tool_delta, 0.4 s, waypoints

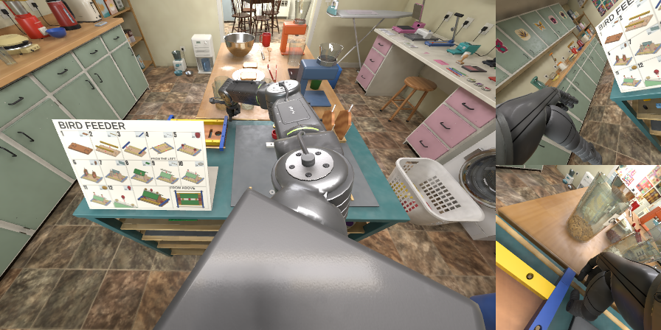R -84 528 707, -1 99 -17, 4 17 98, 9, tips 14 24 91, 15 55 92, 6 36 62, -8 34 55, -18 33 50. L -500 363 15, -18 97 18, 68 26 -68, 81, tips 13 10 103, 18 -89 104, 3 -90 105, -11 -90 102, -24 -88 86. Base. Head -60 52. Camera 549, 0 79 61, 100 0 0

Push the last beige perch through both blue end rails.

R496494474502500500501t500500500m500500500r500500500l500500499 L500500500500500500500 B500500500 E500500
